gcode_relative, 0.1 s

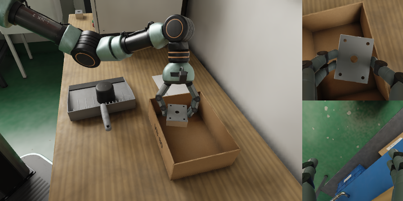R 544 -237 793, 0 0 -100, 0 100 0, 126, tips 0 -75 146, 12 74 147, -12 74 147. L 655 362 947, 28 -38 -88, -87 -49 -7, 54, tips 0 38 145, 12 -32 146, -12 -34 146. Camera 774 -35 1368, -34 64 -68, 86 50 4

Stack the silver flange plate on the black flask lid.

T1 G91 G1 X0.0 Y0.1 Z0.0
T2 G91 G1 X-14.1 Y2.7 Z0.9 A0.2 B-1.2 C-3.8 S39.6
